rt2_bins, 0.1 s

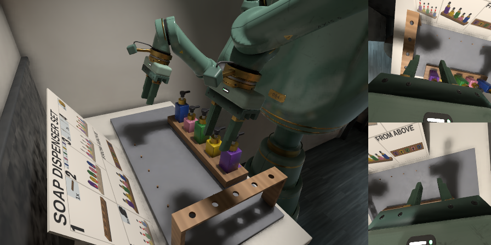R 486 -219 190, 34 0 -94, 0 -100 0, 38. L 444 95 229, 25 0 -97, 0 -100 0, 50. Base. Camera 687 368 493, -42 -73 -54, -88 48 4

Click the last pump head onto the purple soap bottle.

0 128 128 128 128 128 128 167 132 130 129 128 128 128 139 128 128 128
